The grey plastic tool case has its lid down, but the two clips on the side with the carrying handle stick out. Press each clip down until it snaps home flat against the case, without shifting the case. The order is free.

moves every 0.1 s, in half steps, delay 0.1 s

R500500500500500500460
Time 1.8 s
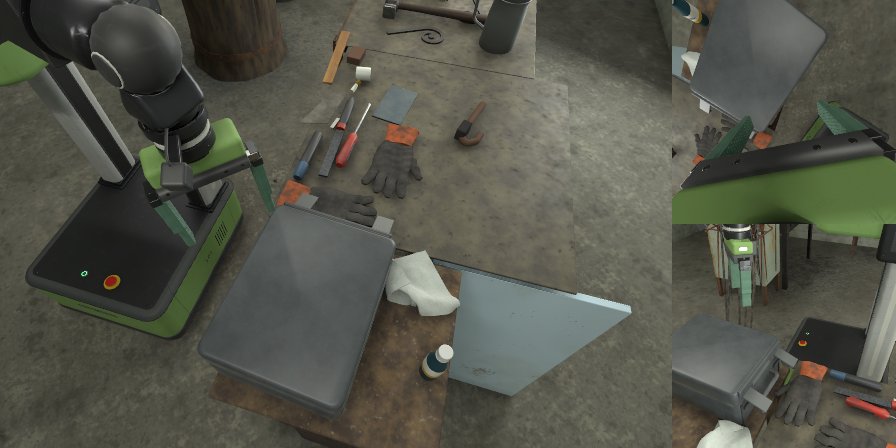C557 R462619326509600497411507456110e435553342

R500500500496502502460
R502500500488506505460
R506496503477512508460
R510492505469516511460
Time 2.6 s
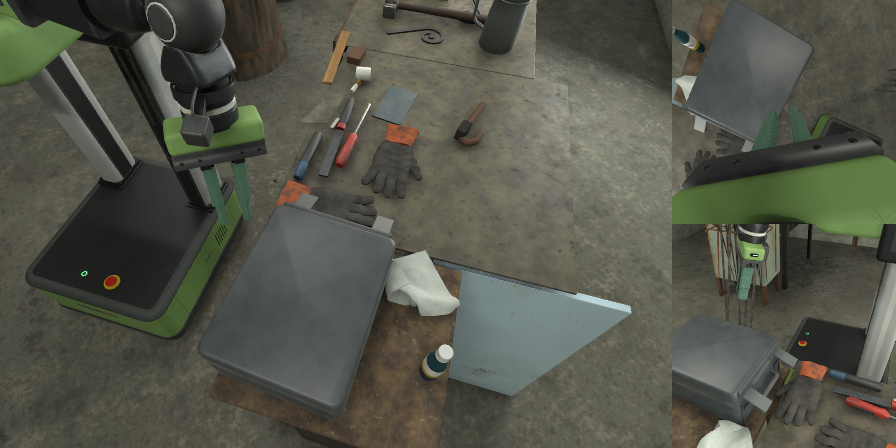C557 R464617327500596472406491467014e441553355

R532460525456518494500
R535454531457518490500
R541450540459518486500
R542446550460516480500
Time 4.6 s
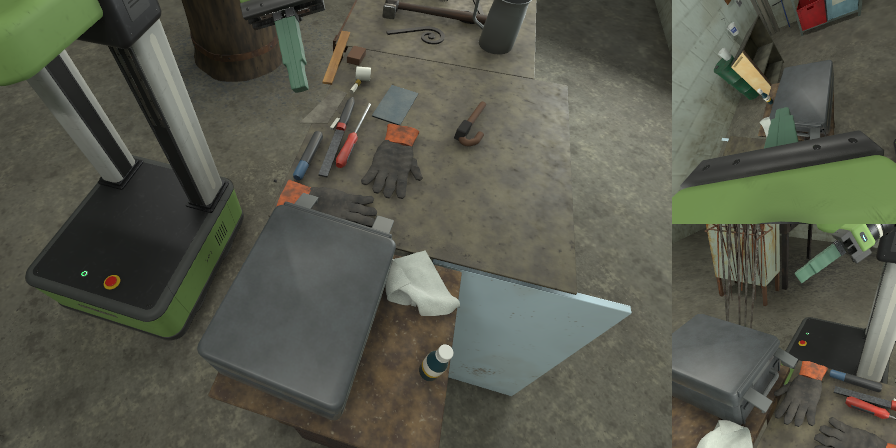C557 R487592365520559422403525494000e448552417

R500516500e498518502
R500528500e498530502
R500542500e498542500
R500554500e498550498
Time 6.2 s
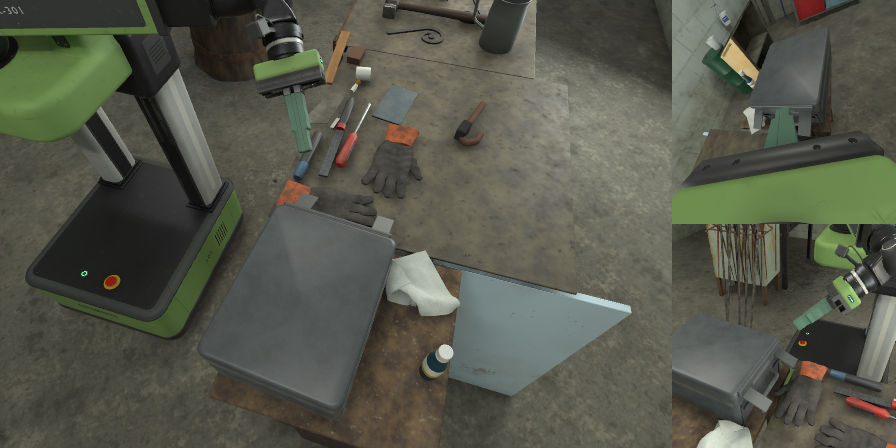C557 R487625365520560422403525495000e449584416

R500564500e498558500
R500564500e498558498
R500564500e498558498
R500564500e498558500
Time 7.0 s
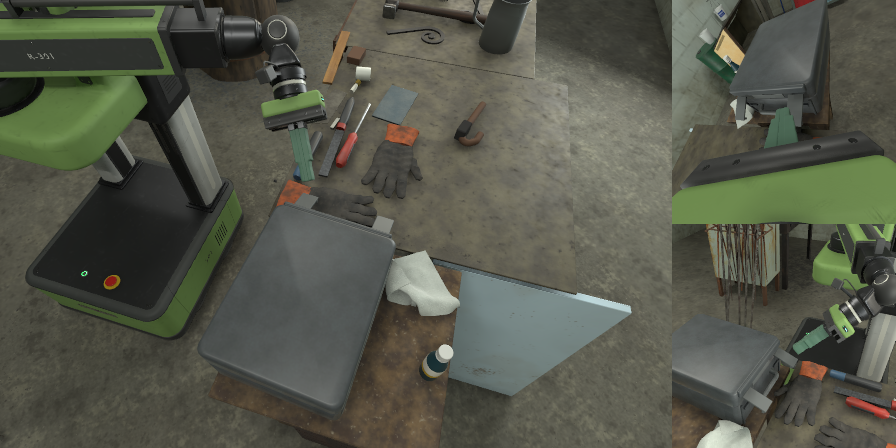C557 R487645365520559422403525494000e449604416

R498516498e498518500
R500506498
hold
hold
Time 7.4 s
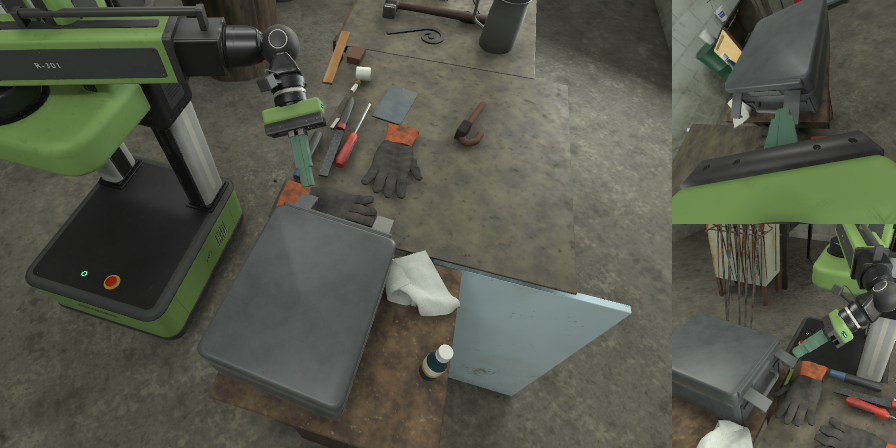C557 R487647365520559421403525494000e448608417

hold
R497512494506500501500
R493526489514500503500
R493542487522500506500
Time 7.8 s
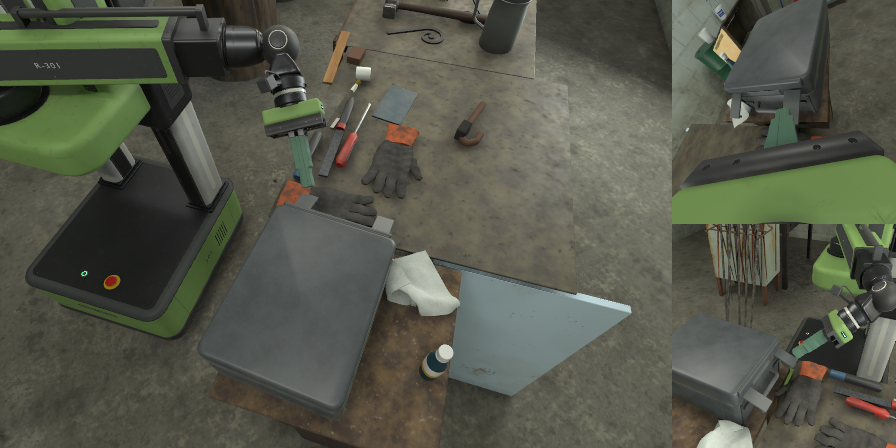C557 R487648365520560422403525495000e448608416

R495550490528500506500
R495554488532500507500
R495554486532500507500
R494550481531500509500
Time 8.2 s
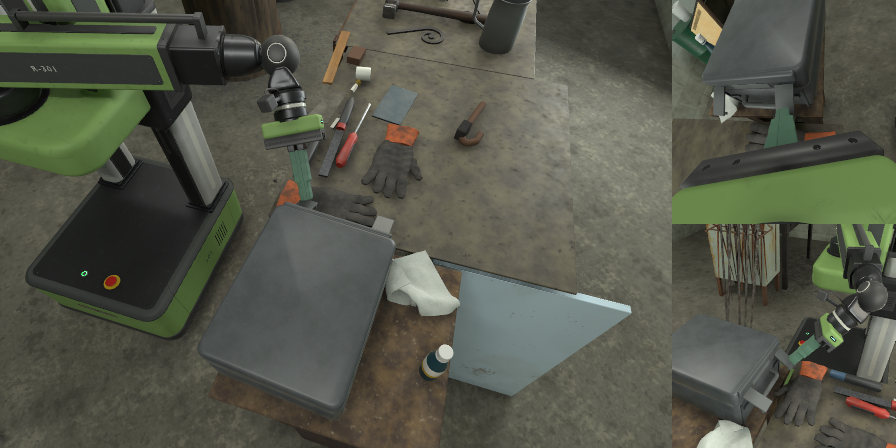C557 R486656363517571432402522498000e449608410

R492544479527500508500
R492534479524500506500
R492524479518500504500
R493516483
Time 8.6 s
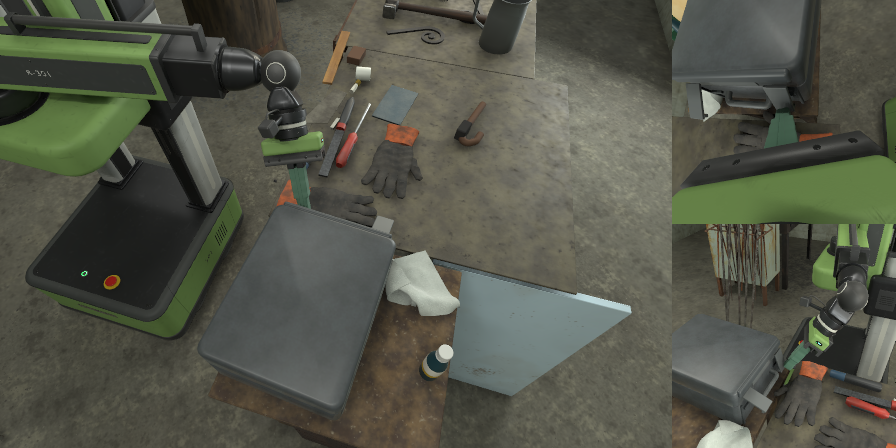C557 R484663359514582444402518501000e450608400

R495508486506500503500
R497504492
R498500498
R503490510494500497500
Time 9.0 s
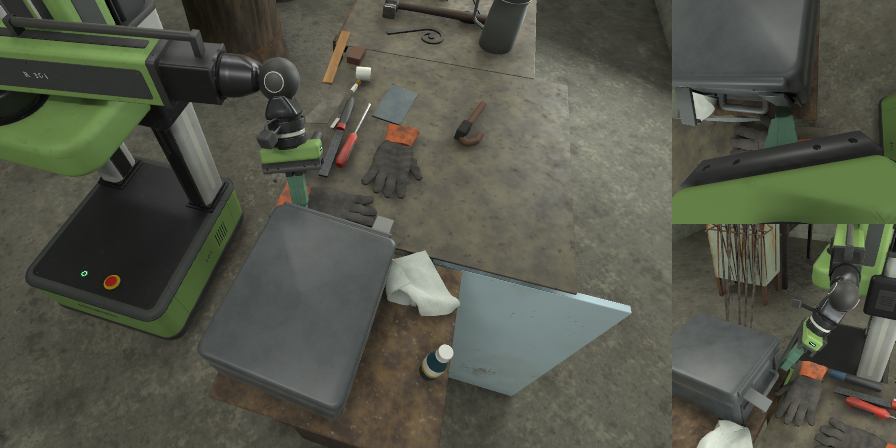C557 R484664357513584447401517502000e450608396

R508478521484500495500
R522458526471500491500
R536442521463500491500
R561430511457500488500
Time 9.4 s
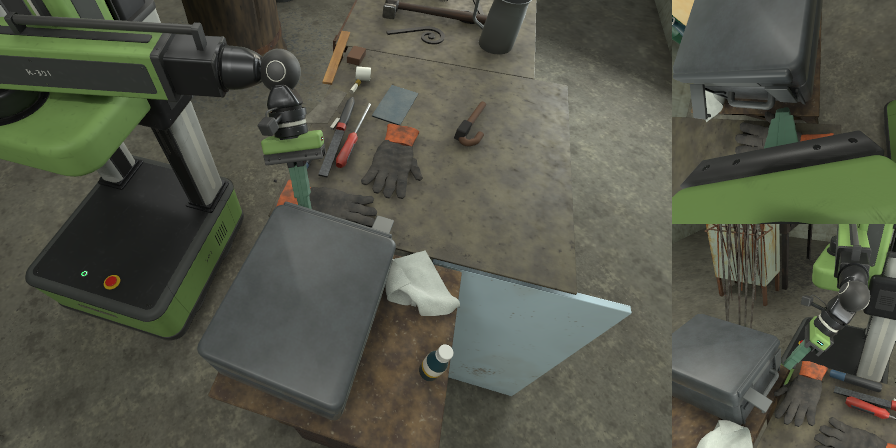C557 R486660360516578439402520500000e450608401

R582426499457500488500
R604438485465500491500
R617454472474500494500
R622470462
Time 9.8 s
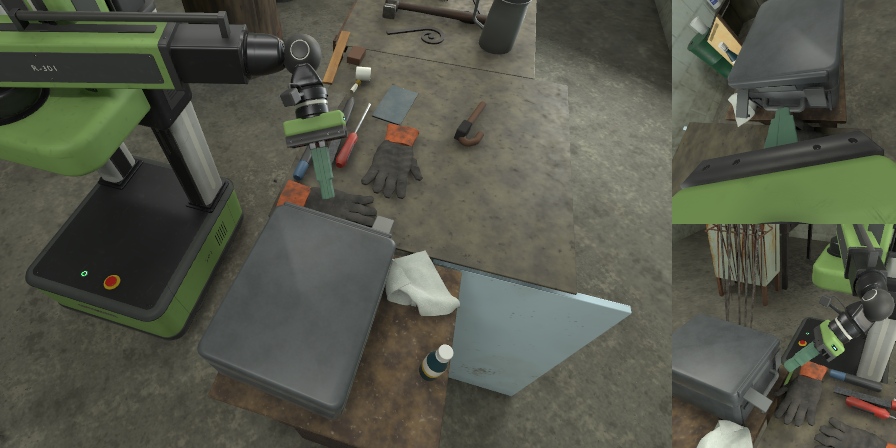C557 R499650360519562424403524496000e459608411

R616484458492498497500
R604498457500498500500
R588512457506498501500
R559530465516498503500
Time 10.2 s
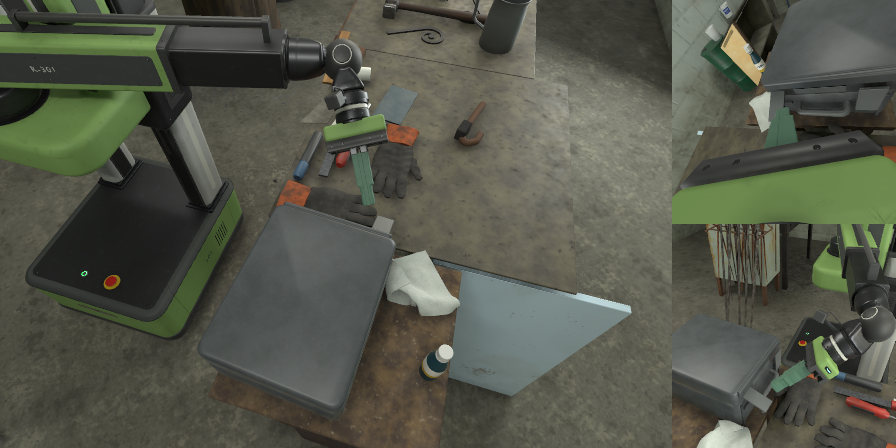C557 R517648353520559422403525495000e477608408

R532546475526498504500
R510554481532500507500
R501558486534500507500
R496554482533500509500
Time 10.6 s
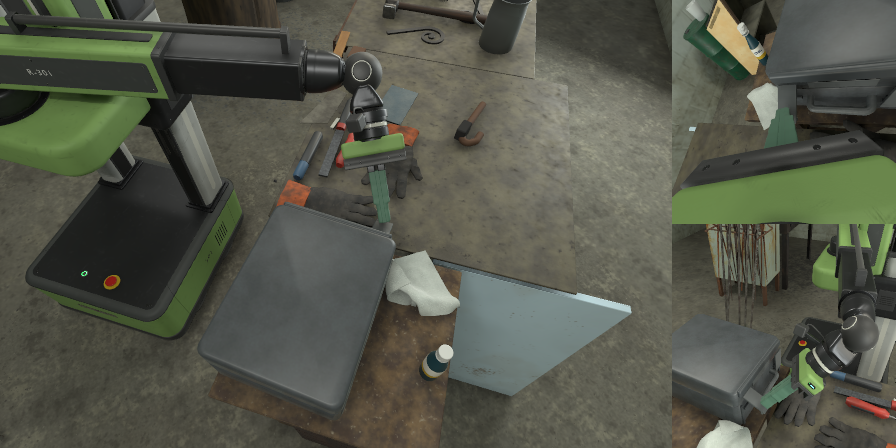C557 R523655349518570430403522498000e486608399

R492550479531500509500
R490538477526500506500
R492530479520500504500
R494518481514500503500
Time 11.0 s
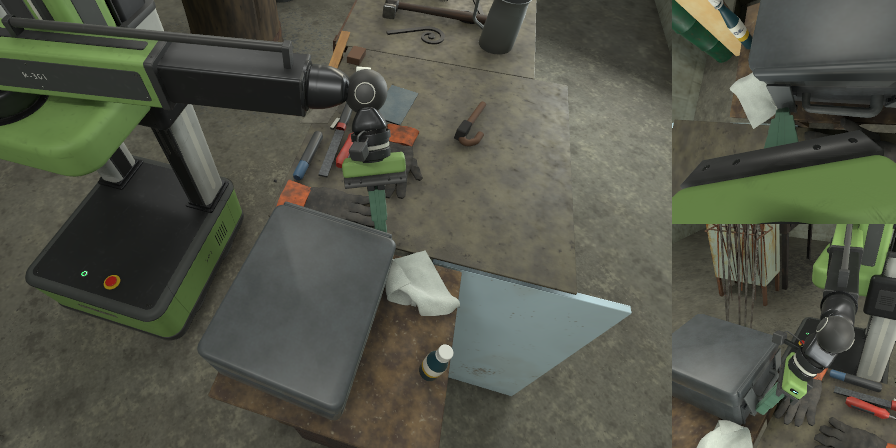C557 R522662346514581443402518501000e488608389

R495512486
R497506490
R497502494502500500500
hold
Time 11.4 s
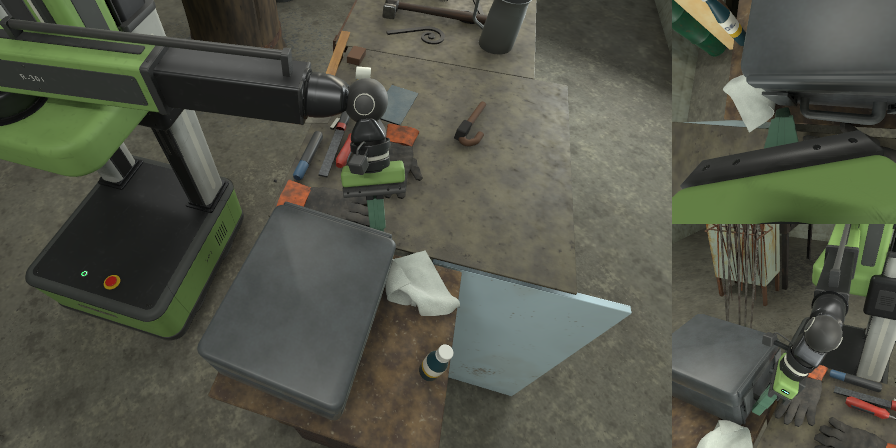C557 R521664343514584447401517502000e488608384

hold
hold
R503490510494500499500
R508480521486500497500
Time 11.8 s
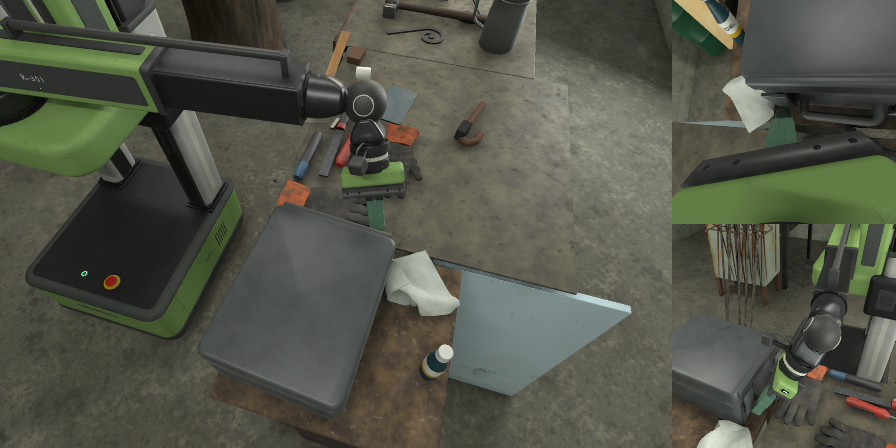C557 R521665343514584447402517502000e487608383

R515466539478500494500
R521456556473500492540
R526450572469500491540
R531448583469500491540
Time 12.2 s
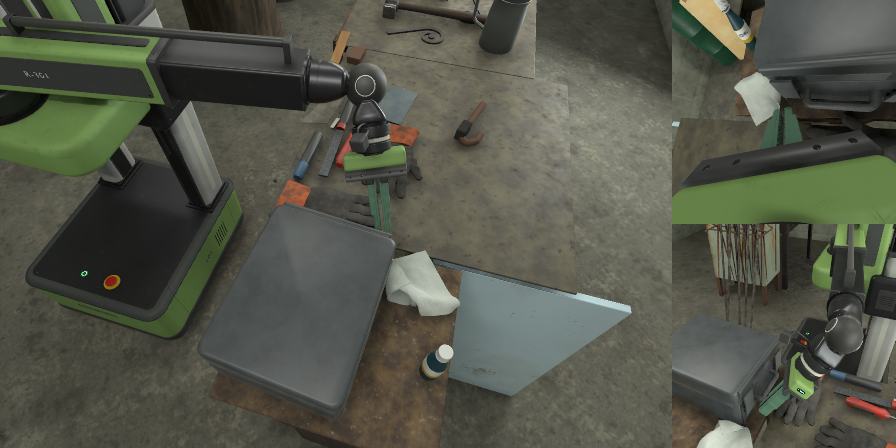C557 R524659350516576437402520500013e488608392

R533452585472500494540
R531458583476500494540
R526468571482500496540
R519476554486500497540
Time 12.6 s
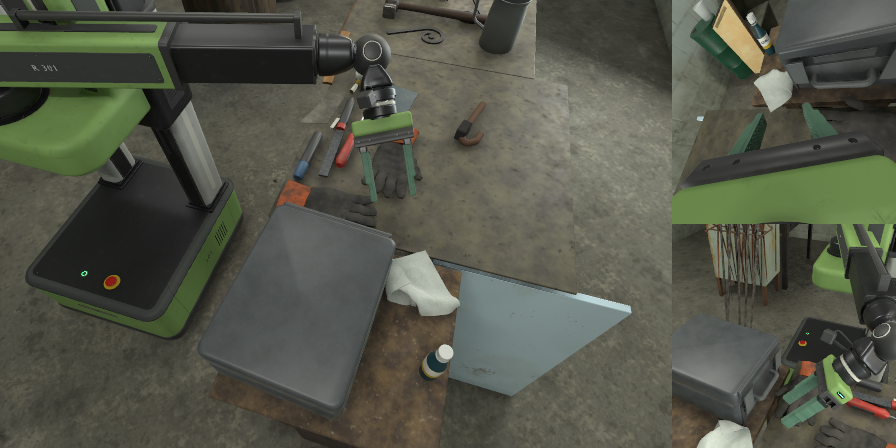C557 R529652364519565427403524496071e491608411

R511486531492500497532
hold
hold
hold
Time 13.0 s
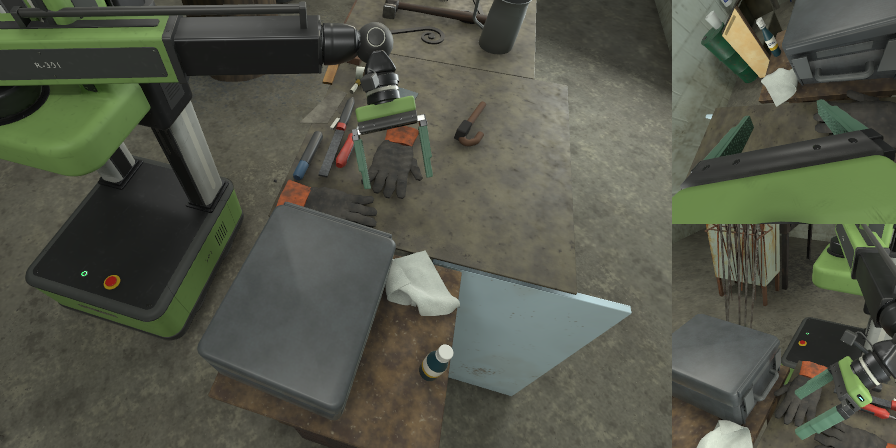C557 R531650369520562424403525495110e492608419

hold
hold
hold
hold
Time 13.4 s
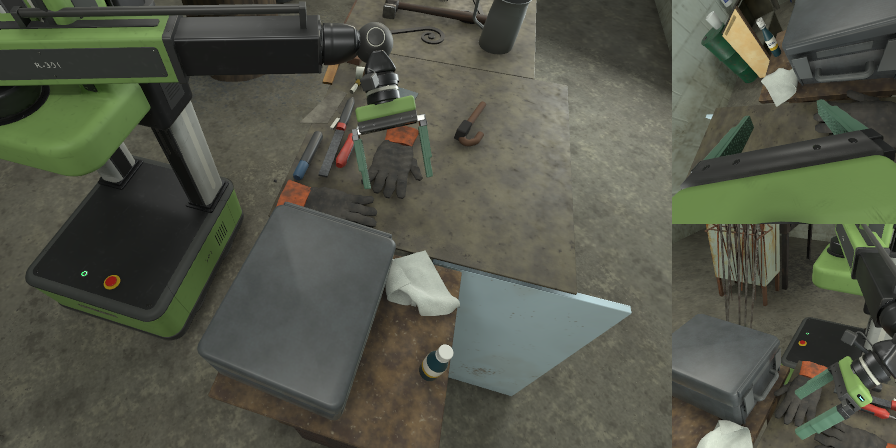C557 R531650369520562424403525495110e492608419

hold
hold
hold
hold
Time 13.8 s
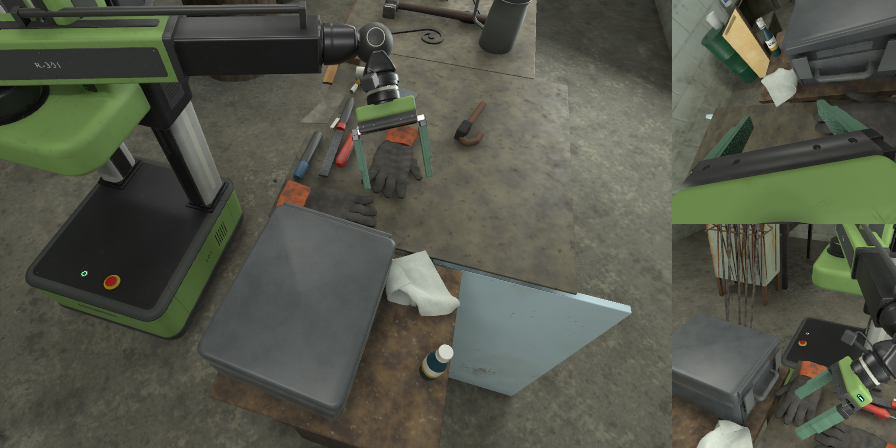C557 R531650369520562424403525495110e492608419

hold
hold
hold
hold
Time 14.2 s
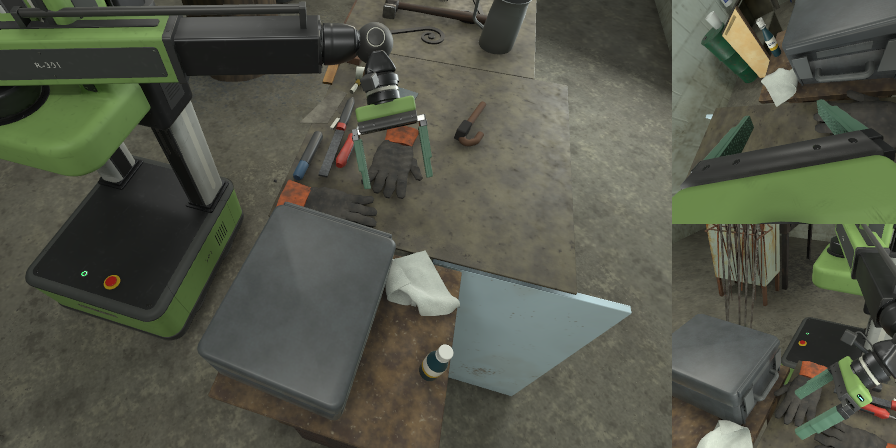C557 R531650369520562424403525495110e492608419

done
